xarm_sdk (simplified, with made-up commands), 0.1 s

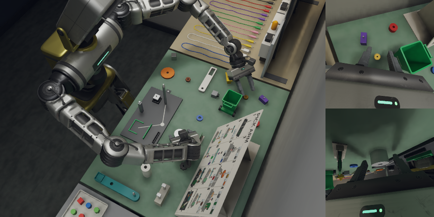R 437 -15 25, -51 49 -71, -70 -72 0, 73. L 615 305 58, 58 -40 -71, -56 -83 0, 46. Base. Camera 739 -546 1231, -31 43 -85, 88 48 -7
right.set_servo_cartesian([436.8, -14.7, 25.3, 179.8, 45.1, -44.5])
right.set_gripper_position(562)
left.set_servo_cartesian([615.0, 304.8, 58.4, 179.8, -45.0, -34.0])
left.set_gripper_position(352)
base.move(0.0, 0.0, 0.0)

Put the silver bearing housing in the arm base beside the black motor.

right.set_servo_cartesian([436.7, -14.7, 25.3, 179.8, 45.1, -44.5])
right.set_gripper_position(253)
left.set_servo_cartesian([615.0, 304.9, 58.3, 179.8, -45.0, -34.0])
